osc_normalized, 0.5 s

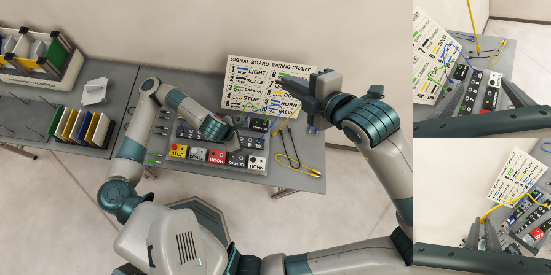R 578 -65 611, 50 63 -60, -39 -45 -80, 12. L 514 -34 255, 39 -41 -82, -72 -69 0, 100. Base. Camera 150 -53 1157, 30 17 -94, 50 -87 0

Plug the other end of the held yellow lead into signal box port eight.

[-0.292, 0.184, -0.014, 0.004, -0.237, 0.439, 0.99, 0.000, 0.000, 0.000, 0.000, 0.000, 0.000, -0.56, 0.000, 0.000, 0.000]
